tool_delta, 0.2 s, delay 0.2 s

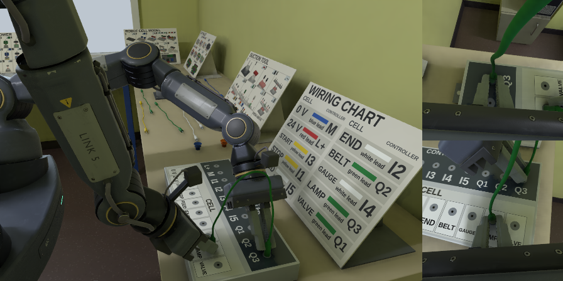R -7 422 444, 56 75 35, 53 0 -85, 11. L 102 422 446, 18 76 -63, -96 -1 -29, 11. Base. Camera 1267, 0 42 91, 100 0 0

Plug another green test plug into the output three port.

R501500499500500500490 L502500499501500500490 B500500500
